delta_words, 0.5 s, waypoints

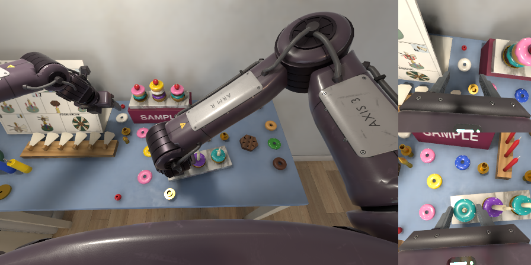R -78 560 254, -10 91 41, 97 0 25, 55. L -362 518 462, -2 90 43, 100 -1 6, 70. Base. Head -2 56. Camera 640, 0 83 55, 100 0 0

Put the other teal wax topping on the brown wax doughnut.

R down 11 close 2 L right 0 B500500500
